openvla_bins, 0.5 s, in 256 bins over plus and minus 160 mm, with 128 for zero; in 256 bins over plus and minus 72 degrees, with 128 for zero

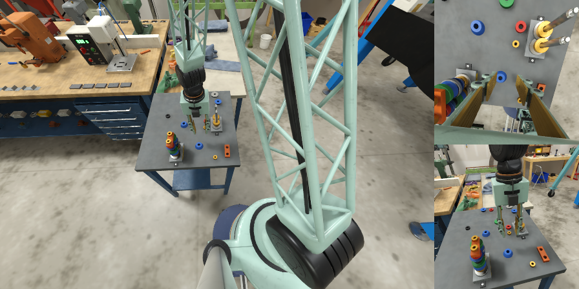R -94 -85 816, 1 51 86, 100 -5 2, 54. Camera 793, 0 -51 -86

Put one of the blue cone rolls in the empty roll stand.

116 170 158 128 128 128 96
